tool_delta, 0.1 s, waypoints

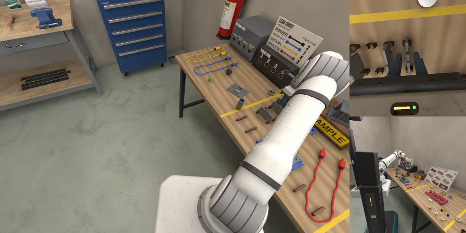R 609 659 579, 0 100 0, 92 -1 40, 26. Base. Head 4 54. Camera 712, 0 81 59, 100 0 0

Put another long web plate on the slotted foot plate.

R500500499499499500474 B500500500
